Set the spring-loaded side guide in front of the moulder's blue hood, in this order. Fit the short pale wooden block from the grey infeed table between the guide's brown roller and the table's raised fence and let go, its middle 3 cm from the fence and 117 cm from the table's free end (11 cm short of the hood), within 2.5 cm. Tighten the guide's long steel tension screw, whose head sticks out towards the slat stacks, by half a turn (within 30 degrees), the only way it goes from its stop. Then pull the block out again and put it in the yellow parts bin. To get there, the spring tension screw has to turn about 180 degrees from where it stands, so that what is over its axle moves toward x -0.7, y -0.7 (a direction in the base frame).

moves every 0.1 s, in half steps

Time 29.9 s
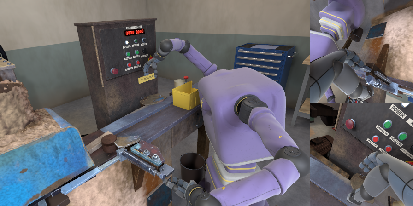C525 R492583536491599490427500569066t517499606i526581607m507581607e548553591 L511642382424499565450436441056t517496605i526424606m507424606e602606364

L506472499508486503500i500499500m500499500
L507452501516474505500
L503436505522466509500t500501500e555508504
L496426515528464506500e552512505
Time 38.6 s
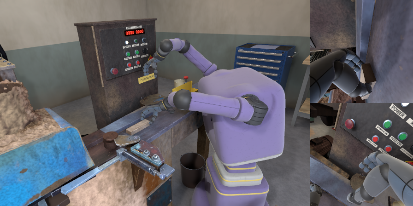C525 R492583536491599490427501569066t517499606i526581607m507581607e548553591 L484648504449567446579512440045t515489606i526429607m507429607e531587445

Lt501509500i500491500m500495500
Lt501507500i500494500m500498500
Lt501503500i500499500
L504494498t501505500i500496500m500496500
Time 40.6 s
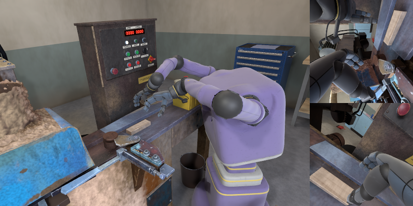C525 R476621500491599490427500569070t517498606i526583607m507583607e532575556 L496605450449567446579512440066t517501606i526419607m507419607e561569389

R485548456e486576449 L504484428
R491530473e494552465 L504488455
R496514491 L504492480
hold
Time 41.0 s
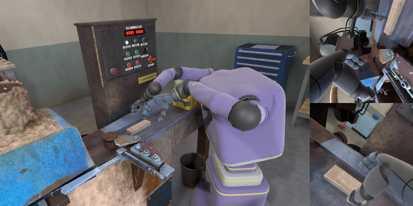C525 R473629492491599490428500569070t517498606i526583607m507583607e530586548 L496603439448567446579512440066t517501606i526419607m507419607e569574380

hold
hold
R504496503
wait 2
L503496505
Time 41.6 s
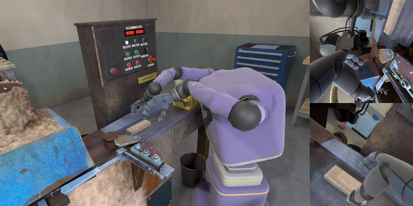C525 R473629492491599490427500569070t517498606i526583607m507583607e530586548 L496603439449567446579512440066t517501606i526419607m507419607e569573380

hold
L502498504
hold
hold
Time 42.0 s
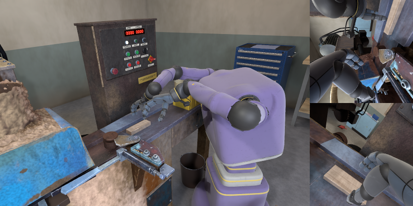C525 R473629492491599490427500569070t517498606i526583607m507583607e530586548 L496603439449567446579512440066t517501606i526419607m507419607e569573381

R501506502
R498516501e496522491
R496532500501502502500e496536491
R495544498e496540487
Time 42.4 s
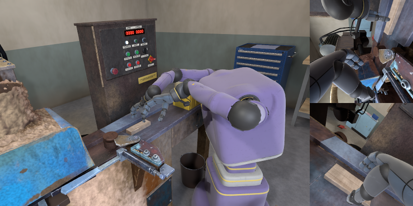C525 R472635492490599490428500569070t517498606i526583607m507583607e530590547 L496603439449567446579512440066t517501606i526419607m507419607e569573381

R495548498e496546491
R496546500t500501500e496548491
R498540501t500501500
R501532502t500504500i500496500m500496500
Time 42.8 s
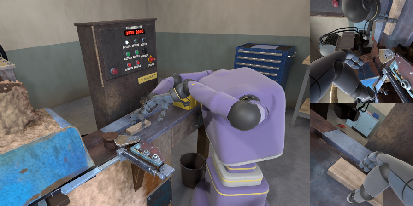C525 R470645491490599490428500569069t517499606i526583607m507583607e529598546 L496603439449567446579512440066t517501606i526419607m507419607e569573381

R502522504
R502514504t499500500i500501500m500501500
Rt500510501i500494500m500497500 L502496504
R504500503t500501500i500500499m500500499
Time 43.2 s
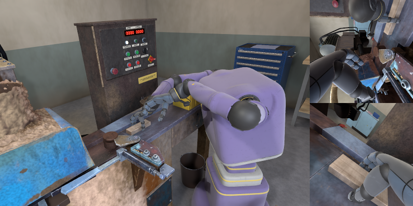C525 R470648492490599490428499569059t517504606i526579607m507579607e529600546 L496603439449567446579512440066t517501606i526419607m507419607e569573381

Rt501511500i500492499m500496499
Rt500500499i500496500m500496500
Rt500501499i500495500m500495500
Rt500502500i500495500
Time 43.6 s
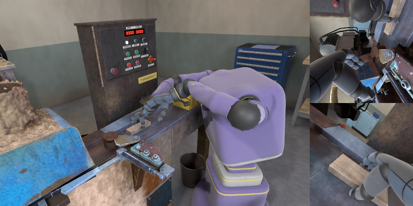C525 R470648492490599490428499569051t517507606i526574606m507574606e529600546 L496603439449567446579512440066t517501606i526419607m507419607e569573381

Rt501519498i500486498m500492499
Rt500507500i500495500m500497500
Rt501517497i500487498m500494499
Rt502530492i500478494m500489498
Rt503535490i500475493m500487498
Rt503537488i500472491m500483497
Ri500472491
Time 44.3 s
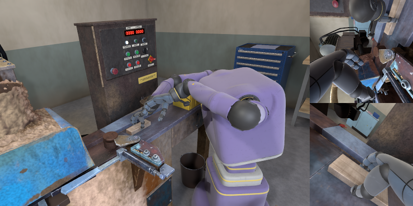C525 R470648492490599490428499569042t517513606i526570606m507570606e529600546 L496603439449567446579512440066t517501606i526419607m507419607e569573381

Rt503537487
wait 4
R502496504
R503496505
hold
hold
hold
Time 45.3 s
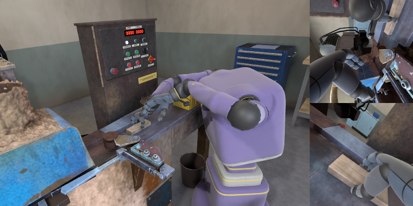C525 R470648492490599490428500569041t517513606i526570606m507570606e529600547 L496603439449567446579512440066t517501606i526419607m507419607e569573381

R504492503 L504492503e494506501
R504478503e507482492 L505482502e487516497
R504462503e514462488 L505466502e485514496
R505450502e520452486 L505452502e487504500
